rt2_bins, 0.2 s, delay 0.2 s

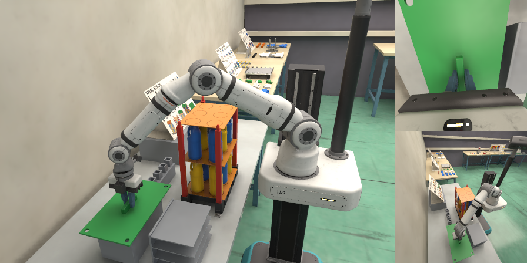R 346 -566 170, 0 0 -100, 0 100 0, 16. Base. Camera 1071 -20 868, -85 -31 -43, -32 95 -5

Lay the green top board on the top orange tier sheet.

0 128 128 135 128 128 128 255 128 128 128
